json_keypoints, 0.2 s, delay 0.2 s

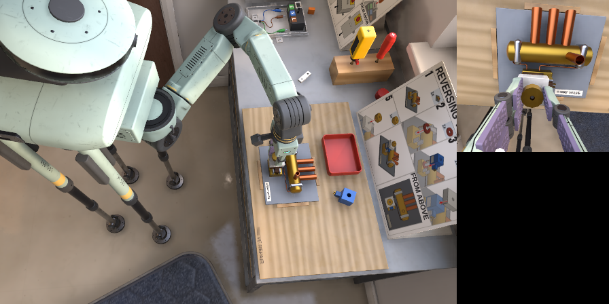R 582 -14 102, 0 0 -100, 31 -95 0, 27. Base. Camera 510 -438 1053, -7 39 -92, 98 17 0
{"arm": {"points": [581.2, -14.2, 221.6, 574.2, 7.9, 101.5, 588.9, -36.9, 101.6]}, "base": [0.0, 0.0, 0.000]}

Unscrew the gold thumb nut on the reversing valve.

{"arm": {"points": [581.3, -14.1, 221.6, 574.9, 3.5, 101.5, 588.3, -32.3, 101.6]}, "base": [-0.2, -0.1, 0.000]}
